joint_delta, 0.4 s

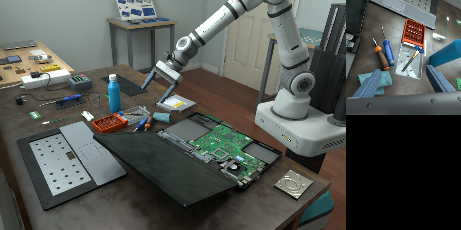R joints 19 22 109 64 19 -113, 676 -137 103, 68 9 -73, 48 -80 35, 86. Torso joints 305. Base. Camera 1002 771 546, -36 -79 -49, -91 40 2

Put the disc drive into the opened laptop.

R519473514358570465524
